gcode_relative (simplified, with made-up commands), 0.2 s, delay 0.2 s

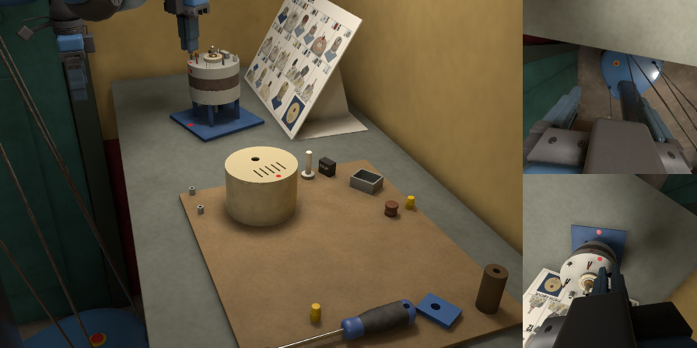R 414 235 1042, 0 0 -100, -60 80 0, 9. L 161 212 977, 0 0 -100, 0 -100 0, 94. Base. Camera 246 -959 1406, 23 83 -51, 96 -28 -1

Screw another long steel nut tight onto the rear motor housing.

T1 G91 G1 X-0.7 Y0.4 Z-4.3 A0.0 B0.0 C0.0 S0.3
